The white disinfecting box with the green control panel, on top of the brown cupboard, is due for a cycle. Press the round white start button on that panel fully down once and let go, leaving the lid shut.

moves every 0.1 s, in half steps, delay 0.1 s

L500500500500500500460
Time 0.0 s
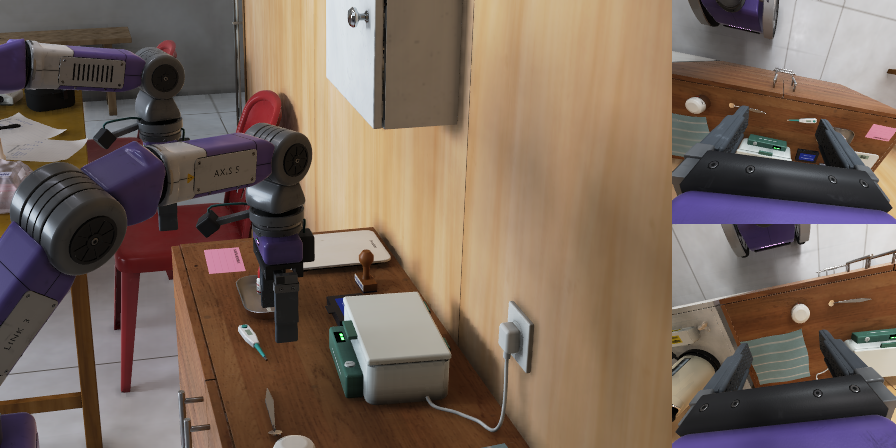C521 R484661579500600500476500597094e432603526 L434656661500600500476500597094e371592621

L508504499501506498460
L521512499504514498460
L537522498508522496500
L548528497509530495500
L552530498511534493460
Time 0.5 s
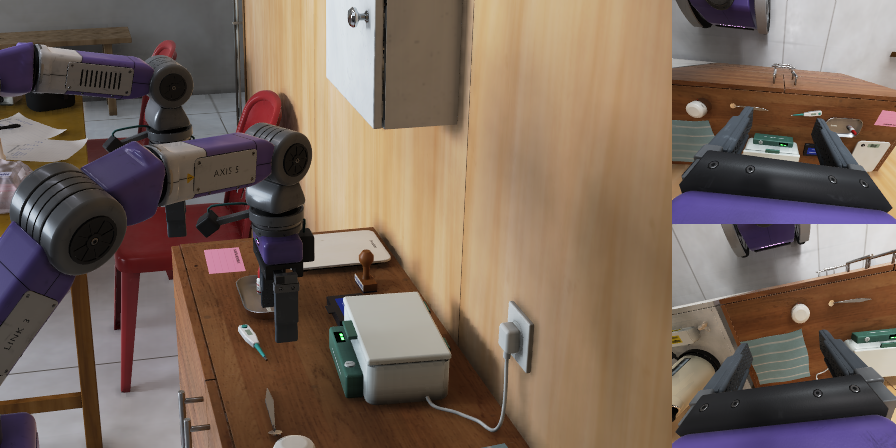C521 R483661579500600500476500597094e431603526 L440660660502600504489496599075e373593622

L554532496511534493460
L554532496511532493460
L554532496509532492460
L552532498510534490500
L552532498512534491500
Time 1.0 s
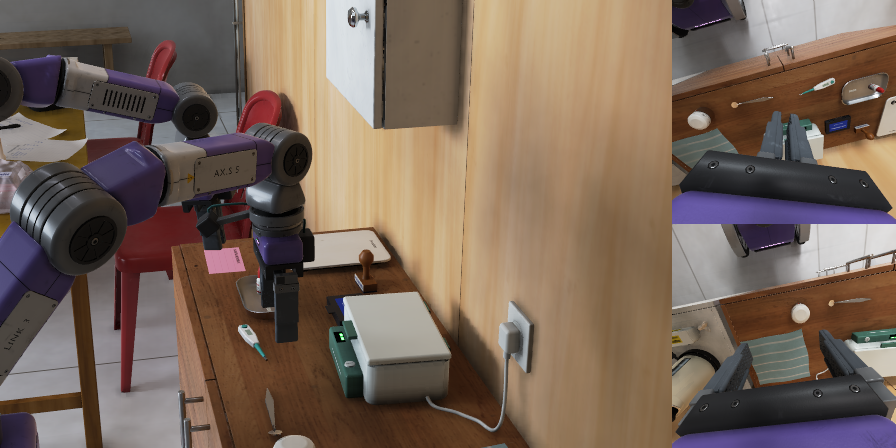C521 R484661579500600500476500597094e431603526 L454668659510599510518488598011e380595624

L551532496511534493500
L551532496511534493500
L551534496511534493500
L551534496511532493500
L552534498511532493500
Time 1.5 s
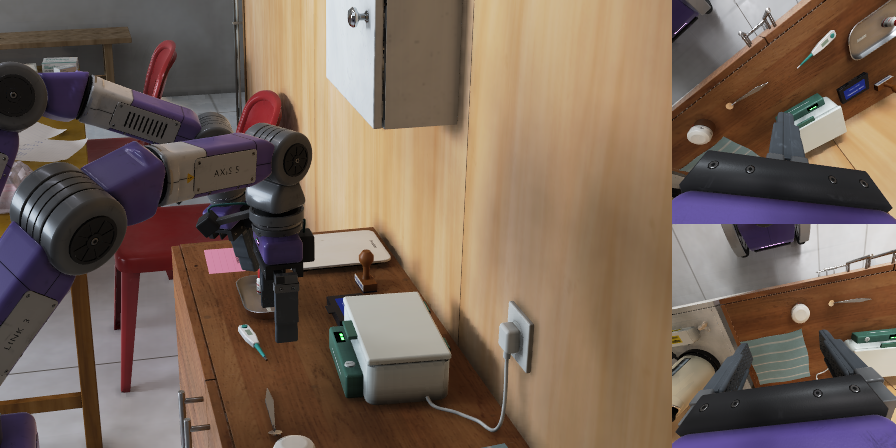C521 R483661579500600500476500597094e431603526 L469678658523596515550475583000e388598627

L550534498511534493500
L550536498511534493500
L551536496512534491500
L549536495510534490500
L547538498509532492500
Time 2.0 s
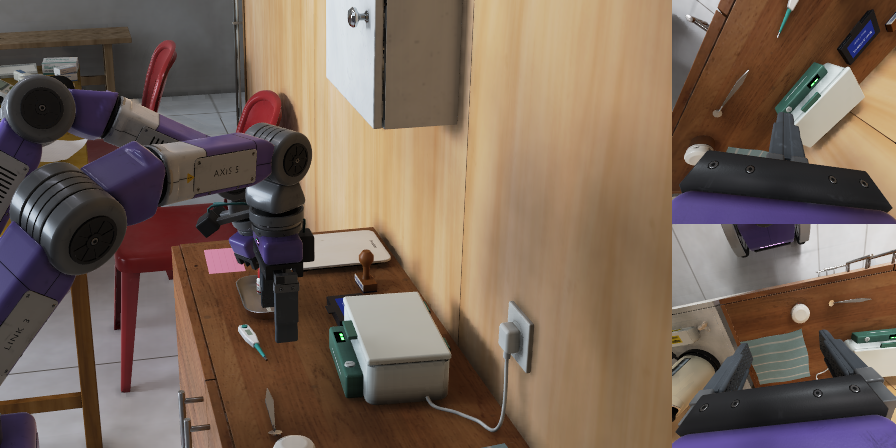C521 R484661579500600500476500597094e431603526 L484688658534593516572463560000e396604630

L546540500511532493500
L544540499511534493500
L544542499511534493500
L541544499511534493500
L536540500509530492500
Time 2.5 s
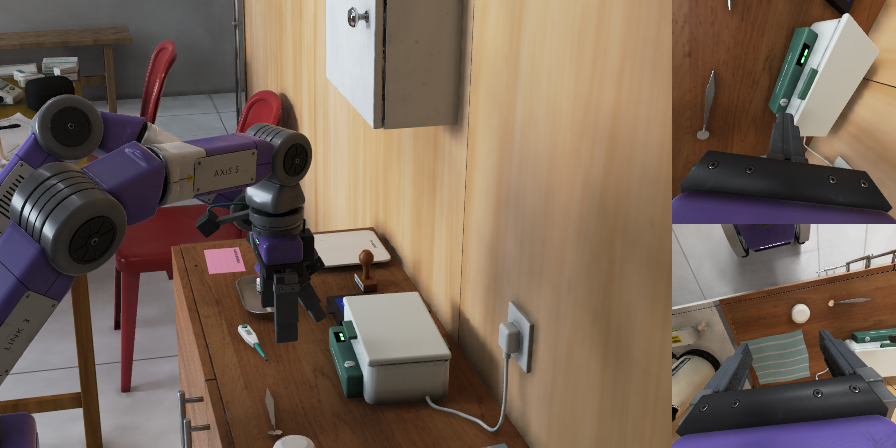C521 R483661579500600500476500597094e432603525 L496700657545589512584454530000e404613635

L526534502508524493500
L514522501505514496500
L506508499
hold
L500500500500500500500
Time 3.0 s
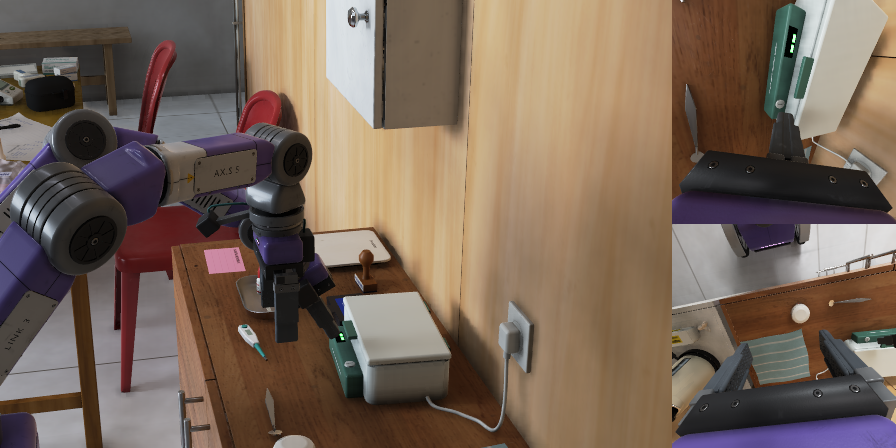C521 R484661579500600500476500597094e432603525 L501706657549587509585450515000e408620639

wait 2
L509512502
L523532503
L529546505500502500500
L529546505
L520538503
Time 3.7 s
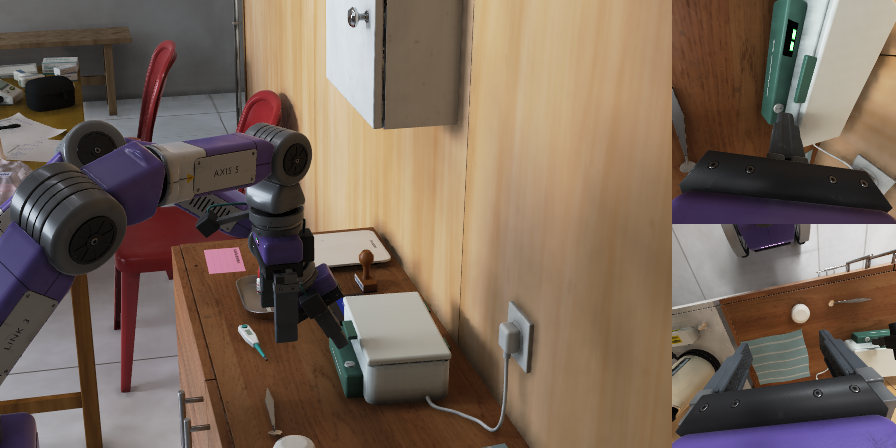C521 R484661579500600500476500597094e431603526 L505712658549587508586450514000e412625640

L513526500
L507518501
L502516501
L499512502
L499508502
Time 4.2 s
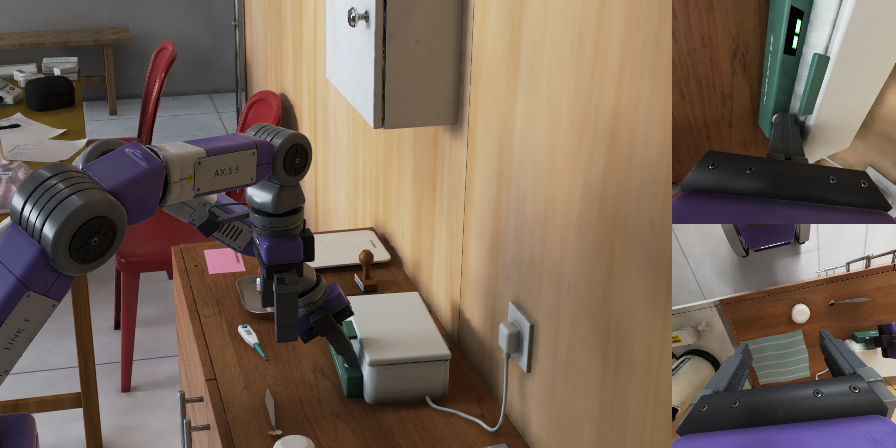C521 R484661579500600500476500597094e431603526 L509720658549587508585450514000e416631640

L499496502
L497480500
L484454498
L466428494
L466438494
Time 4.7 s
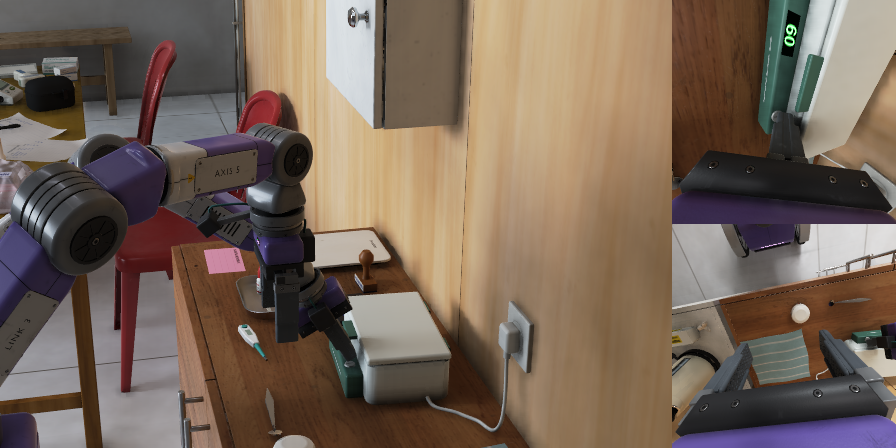C521 R484661580500600500476500597094e432603526 L507715658549587508585450514000e414628640

L485474496
L498498499
hold
L500500500500500500540
L491486498500500500540
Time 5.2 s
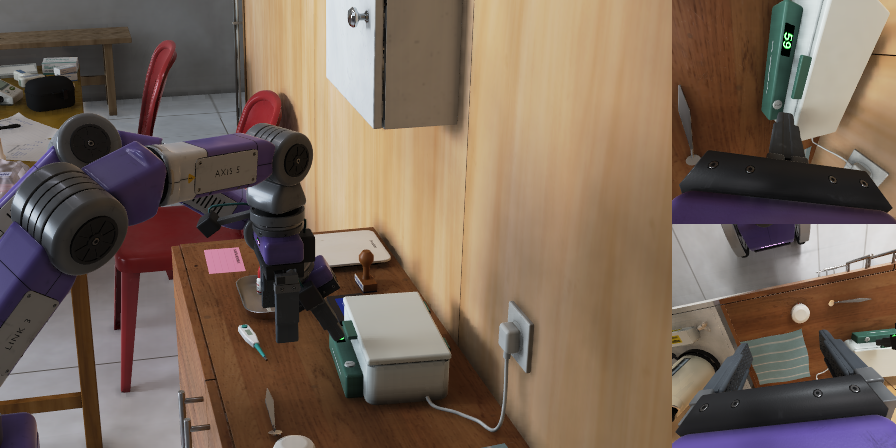C521 R484661580500600500476500597094e432603526 L503707658549587508585450514000e409621639

L480466497500500500540
L468450496500500500540
L458446493500500500540
L453446492500500500540
L452448493499500502540
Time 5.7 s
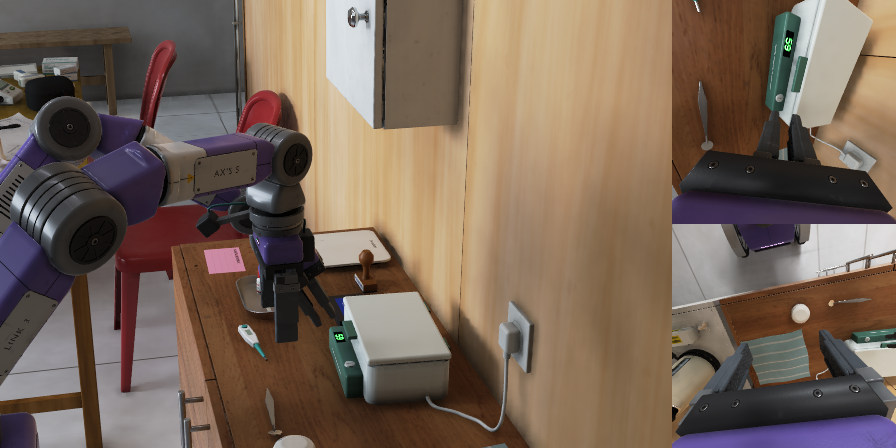C521 R483661579500600500476500597094e432603526 L496697656550586509585450514023e401613638

L455456493499500502540
L462466493500500500540
L475480496500500500527
hold
L500500500
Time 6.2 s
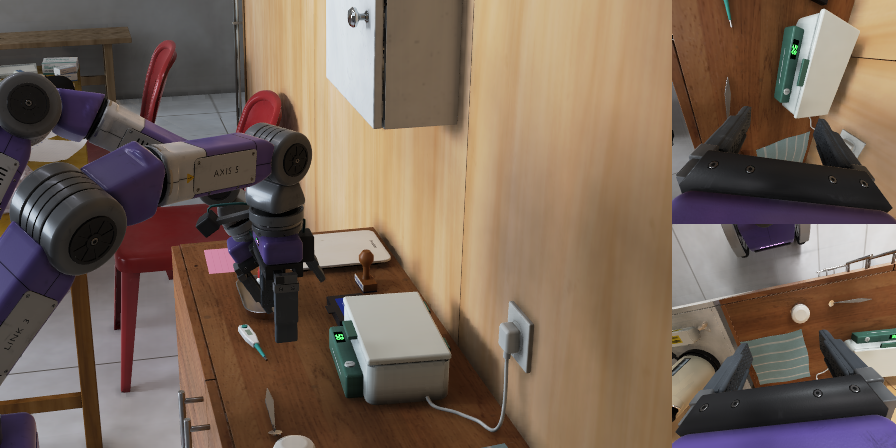C521 R483661579500600500476500597094e432603526 L485687655550586509585450514094e390604635

hold
hold
hold
L500500500
hold
hold
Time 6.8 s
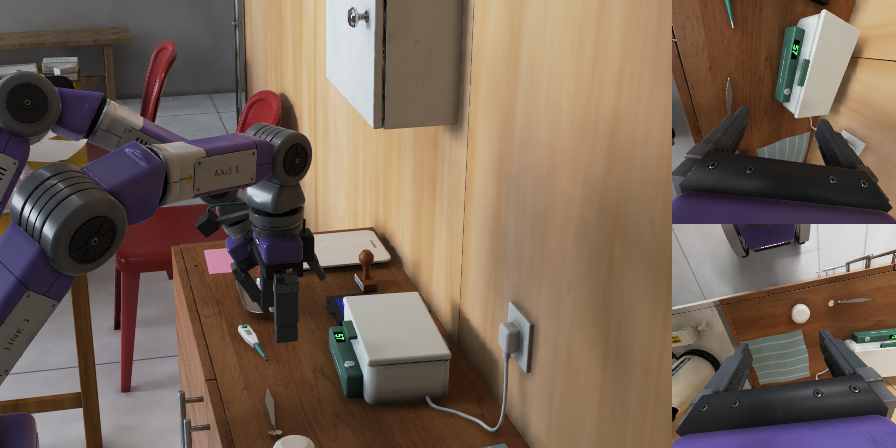C521 R484661579500600500476500597094e431603526 L485687655549587509585450514093e390604635

hold
hold
hold
hold
hold
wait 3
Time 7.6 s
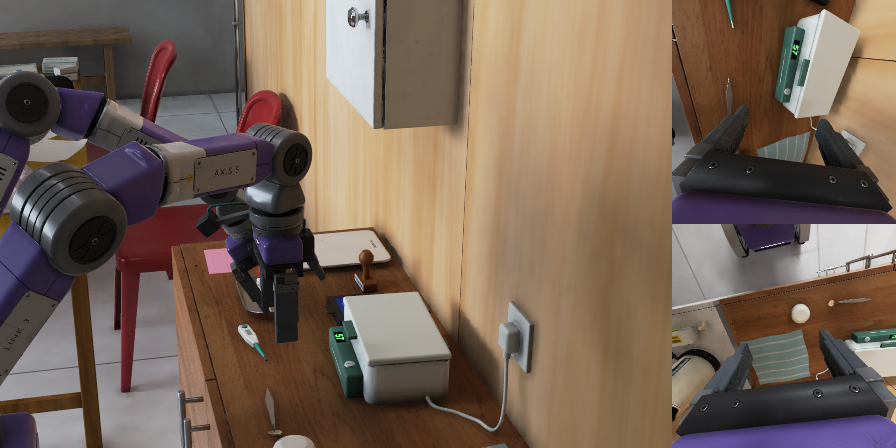C521 R484661579500600500476500597094e432603526 L485687655549587509585450514093e390604635

done
